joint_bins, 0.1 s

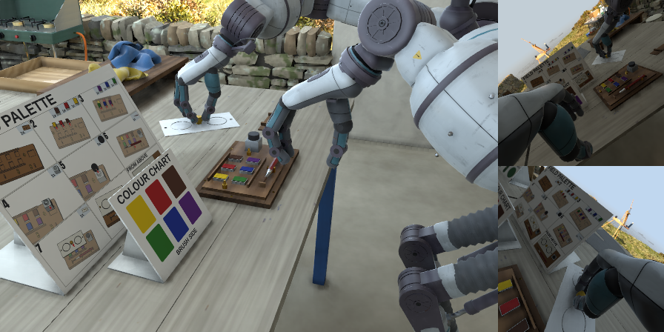R joints 137 20 -92 102 67 -69 61, 751 160 117, 2 1 -100, 89 46 2, 9, tips 22 42 153, 30 70 154, 6 72 154. L joints -24 69 96 142 94 -86 27, 421 443 193, -1 0 -100, -100 9 1, 59, tips 21 -18 153, 30 -98 155, 6 -98 155. Torso joints 270. Base. Camera 315 1128 540, 26 -84 -48, -95 -30 -1

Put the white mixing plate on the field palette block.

128 130 128 131 131 133 120 0 128 128 128 128 128 128 128 128 128 128 128 128 128 128 128 128 128 128 128 128 128 128 128 128 128 128 128 128 128 128
